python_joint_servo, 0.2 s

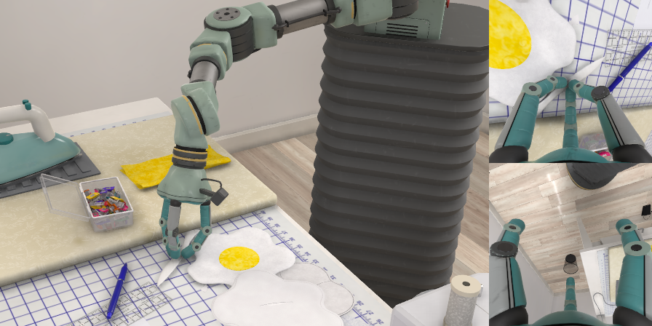R joints 107 12 -84 93 -115 122 131, 453 4 267, 0 0 -100, 0 100 0, 142, tips 0 -82 147, 71 41 147, -71 41 147. L joints 80 29 102 69 83 68 -34, 328 790 19, 2 39 -92, 5 92 39, 4, tips 0 5 147, 14 -7 146, -9 -4 148. Torso joints 422. Camera -41 1793 797, 21 -84 -49, -97 -26 3
right.servo_j([1.867, 0.216, -1.463, 1.632, -2.004, 2.128, 2.291])
right.gripper.move(0.142)
right.move_thumb(0.000, -0.082, 0.147)
right.move_index(0.071, 0.041, 0.147)
right.move_middle(-0.071, 0.041, 0.147)
left.servo_j([1.396, 0.513, 1.779, 1.212, 1.452, 1.189, -0.600])
left.gripper.move(0.004)
left.move_thumb(0.000, 0.005, 0.147)
left.move_index(0.014, -0.007, 0.146)
left.move_middle(-0.009, -0.004, 0.148)
torso.move(0.422)

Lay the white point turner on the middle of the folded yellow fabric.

right.servo_j([1.867, 0.218, -1.463, 1.633, -2.004, 2.128, 2.291])
left.servo_j([1.421, 0.509, 1.762, 1.230, 1.434, 1.204, -0.613])
left.gripper.move(0.000)
left.move_thumb(0.000, -0.002, 0.143)
left.move_index(0.006, -0.004, 0.143)
left.move_middle(0.001, 0.000, 0.142)
